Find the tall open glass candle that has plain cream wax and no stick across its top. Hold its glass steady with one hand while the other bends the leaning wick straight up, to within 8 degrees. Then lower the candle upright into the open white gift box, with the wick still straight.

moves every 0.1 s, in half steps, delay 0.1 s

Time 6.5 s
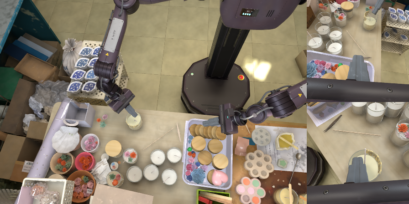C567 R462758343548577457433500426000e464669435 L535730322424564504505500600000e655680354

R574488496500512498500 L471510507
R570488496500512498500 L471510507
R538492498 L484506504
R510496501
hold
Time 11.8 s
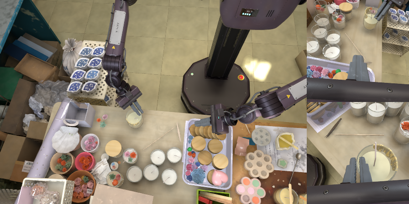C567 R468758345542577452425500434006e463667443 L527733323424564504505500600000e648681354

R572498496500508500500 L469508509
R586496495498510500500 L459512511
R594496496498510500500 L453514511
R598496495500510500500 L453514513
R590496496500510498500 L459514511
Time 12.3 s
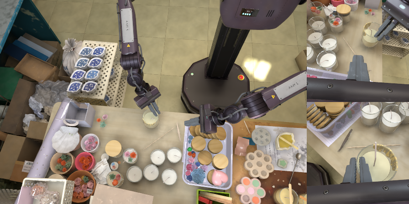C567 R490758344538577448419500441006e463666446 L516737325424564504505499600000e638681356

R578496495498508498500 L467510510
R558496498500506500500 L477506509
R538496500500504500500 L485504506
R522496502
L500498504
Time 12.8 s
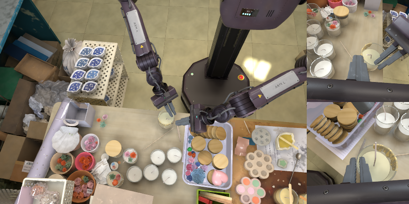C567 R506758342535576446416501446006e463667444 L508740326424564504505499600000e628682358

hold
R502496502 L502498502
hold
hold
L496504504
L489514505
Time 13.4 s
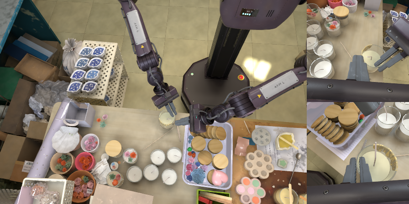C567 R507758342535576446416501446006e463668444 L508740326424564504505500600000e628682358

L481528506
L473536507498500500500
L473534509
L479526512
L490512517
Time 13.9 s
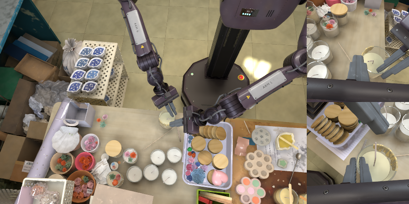C567 R506758342535576446416501446006e463668444 L501748328424564504505500600000e618684363

L496498523
L496492523
L492490523
L491492525
L490494523
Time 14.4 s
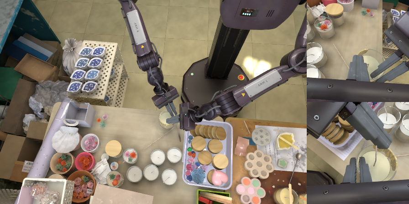C567 R507758342535576446416501446006e463668444 L498749332424564503505500600000e617686364

L492494519
L496496515
L499496510
hold
L504496496
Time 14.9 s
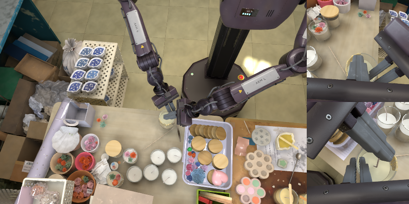C567 R506758342535576446416501446006e463668444 L495748337424564503505500600000e617686364

L507494489
L519484490
L533474490
L539468492
L538468494
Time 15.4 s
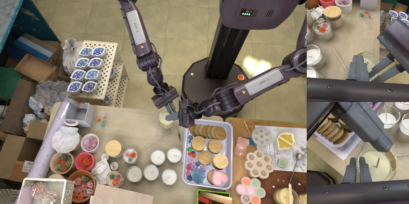C567 R506758342536576446416501446006e463668444 L499745334424564503505501600000e620685362

L528476497
L518484500
hold
hold
hold
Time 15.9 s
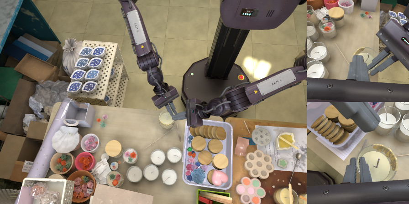C567 R507758342536576446416501446006e463668444 L505740332424564503505501600000e628683359

R492494503500502502500 L510492501
R480488502500506502500 L520484498
R458480503498510502500 L534474494
R440476507498512500500 L546464493500500502540
R420470509498514500500 L561454489502500502540
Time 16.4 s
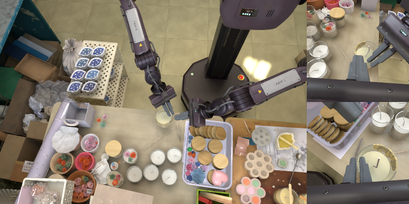C567 R501756342533577445414501450006e463666446 L508737331424565503505501600000e632682357

R408466508500518500500 L571454490502500500540e561490489
R404464509500520502500 L570462494500502500540
R404464507498518502500 L560474499500502500540
R404466509498518500500e500496520 L542482501500500500540
R404466509500520500500e502502516 L524488501500500500540
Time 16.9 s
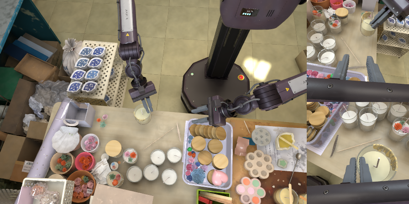C567 R476748344523577440407501465006e464661455 L526727329423564504505500600042e649680354

R404464509500520502500 L512494501500500500540
R404466509500518502500 L504498502500500500539
R404466509498518502500
R404464509498518500500
R405464511500520500500
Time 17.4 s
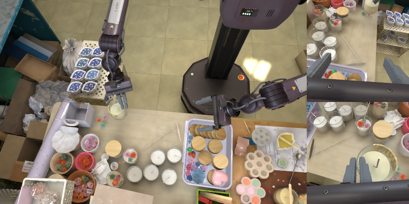C567 R449739346512577437402501482006e465660459 L528726329423564503505500600110e652679354

R404468509500520502500 L504496504
R402476507500522502500
R402482507500524502500
R412488506498524502500
R428494506498520502500
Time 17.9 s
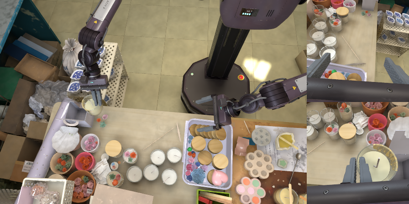C567 R421732348500577436400501502006e464661455 L529726329423564504505500600110e653679354

R450494505498514502500
R472494505500510502500
R490496503
hold
hold
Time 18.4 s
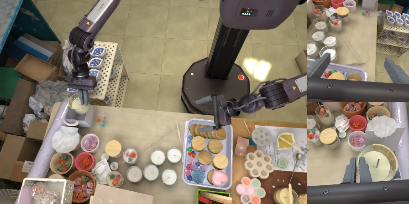C567 R408732349491577436401501515006e463662451 L529726329423564504505500600110e653679354

hold
R490496501
R478498500
R466504498
R457510497500500500500
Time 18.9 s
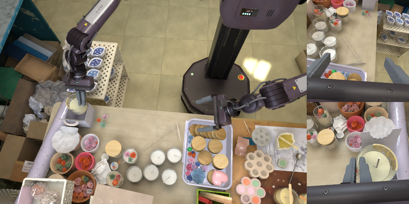C567 R403733349491577436401501514006e463664446 L529726329423564503505500600110e653679354

R470522497
R488536501
R496542504
R497540506
R498542504
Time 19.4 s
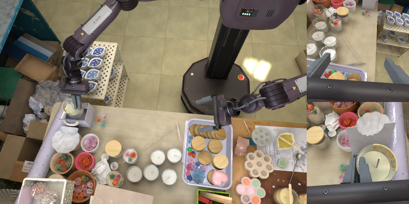C567 R398742348492577436401502514006e463668439 L529726329423564504505500600110e653679354

R496544504
R498544502
R500542504
R504542504
R504540504
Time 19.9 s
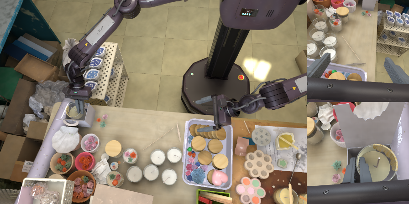C567 R396756348492577436401501514006e464674433 L529726329423564504505500600110e653679354

R504534504
R502524504
R504518504
R506512503
R504504504
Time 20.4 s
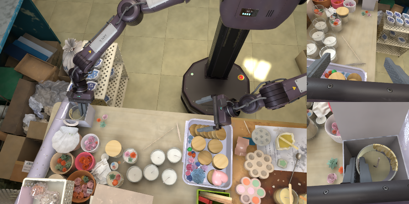C567 R396765348492577436401501514006e466680428 L529726329423564504505500600110e653679354

hold
hold
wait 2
R504498504498500500515
R504498504498500500504
hold
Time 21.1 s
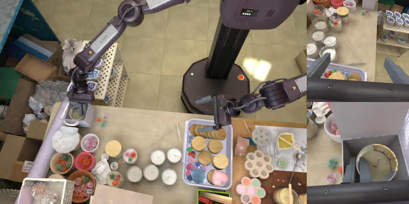C567 R396765348492576436401502514006e467681427 L529726329423564504505500600110e653679354

R504498504
R506492503
R504482504 L502498502
R502470504
R504456504
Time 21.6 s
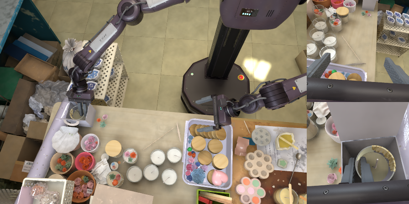C567 R396763348492576436401502514010e466680429 L529726329423564504505500600110e653679354

R504444504
R504436504
R506434515
R508436533
R510440551496500500540
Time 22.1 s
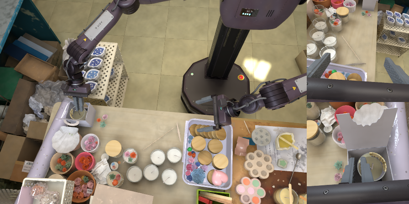C567 R396748350491576436401501515010e464671437 L529726329423564504505500600110e653679354

R511440567488500501540
R512446571482498504540e506456588
R513454563480498504540e513466577
R511466545482500502540e512482555
R507480531488500501540e509490531
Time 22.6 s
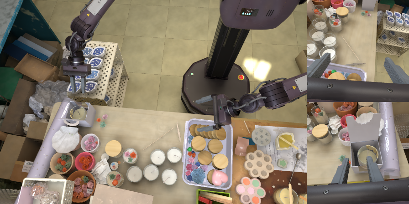C567 R399734367489567427401500514041e465658460 L529726329423564503505500600110e653679354

R506488515494498501540
R503494508498500500540
R502496502498500500540
R502498502500500500540
R502496502500500500530
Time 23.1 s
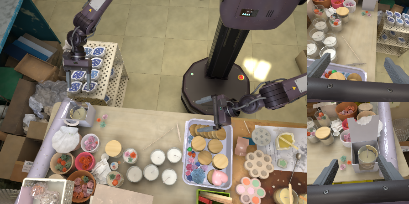C567 R399732370489564424401500514087e467656466 L529726329423564504505500600110e652680354

hold
hold
hold
hold
hold
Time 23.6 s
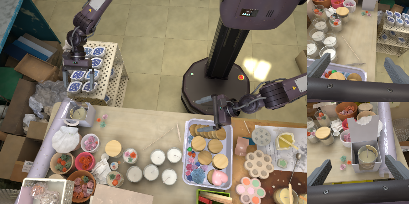C567 R399732370489564424401500514110e467656466 L529726329423564504505500600110e652680354

hold
hold
hold
hold
hold
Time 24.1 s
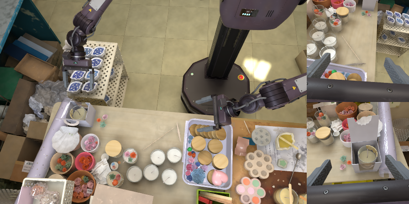C567 R399732370489564424401500514110e467656466 L529726329423564504505500600110e652680354

done
